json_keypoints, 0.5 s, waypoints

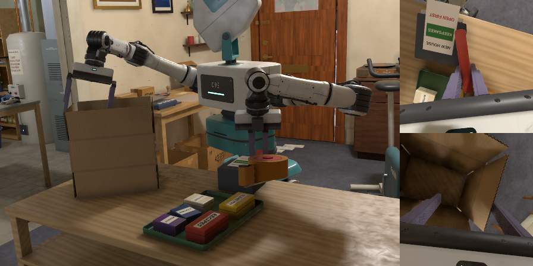R 639 -66 243, 34 17 -93, 91 -32 27, 125. L 298 400 100, -8 -8 -99, -72 70 0, 22. Base. Camera 1144 1340 517, -55 -80 -24, -82 57 -6
{"right": {"points": [598.3, -85.9, 354.2, 572.9, -42.1, 223.4, 704.6, -89.0, 262.7]}, "left": {"points": [307.6, 409.9, 219.5, 282.8, 414.5, 100.3, 312.8, 385.4, 100.3]}, "base": [0.0, 0.0, 0.000]}

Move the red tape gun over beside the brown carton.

{"right": {"points": [598.4, -86.0, 354.1, 572.9, -42.1, 223.3, 704.6, -89.0, 262.6]}, "left": {"points": [343.4, 241.2, 237.2, 337.0, 232.6, 117.3, 354.4, 222.8, 118.7]}, "base": [-0.2, 0.0, 0.000]}
